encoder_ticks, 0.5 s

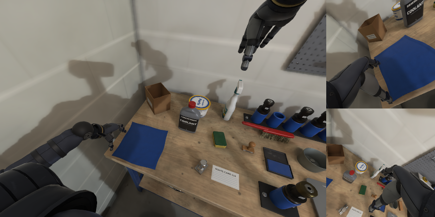R joints 115 22 -76 90 -101 99 -114, 543 -43 546, 0 0 -100, 100 0 0, 96, tips 15 -12 123, 21 106 124, 4 106 125, -13 107 122, -28 104 102. L joints -32 52 16 120 46 -53 19, 391 397 92, 0 -9 -100, -100 -2 0, 96, tips 15 12 123, 21 -106 124, 4 -106 125, -13 -107 122, -28 -104 102. Torso joints 879. Camera 126 31 694, 66 27 -70, 37 -93 0
3362,2297,1180,3070,901,3177,750,96,15,-12,123,21,106,124,4,106,125,-13,107,122,-28,104,102,1686,2643,2234,3415,2574,1450,2269,96,15,12,123,21,-106,124,4,-106,125,-13,-107,122,-28,-104,102,879

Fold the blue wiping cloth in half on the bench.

3362,2297,1180,3070,900,3177,750,96,15,-12,123,21,106,124,4,106,125,-13,107,122,-28,104,102,1559,2665,2303,3459,2553,1494,2260,96,15,12,123,21,-106,124,4,-106,125,-13,-107,122,-28,-104,102,879
